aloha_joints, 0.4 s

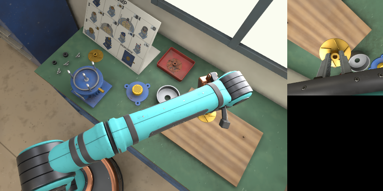R joints 51 13 80 0 87 -81, 517 -569 186, 0 0 -100, -50 86 0, 21. Camera 226 -367 922, 36 8 -93, 27 -96 2
[0.894, 0.221, 1.390, -0.001, 1.523, -1.420, 0.19]

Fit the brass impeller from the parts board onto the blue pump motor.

[0.773, 0.076, 1.542, 0.004, 1.518, -1.299, 0.00]
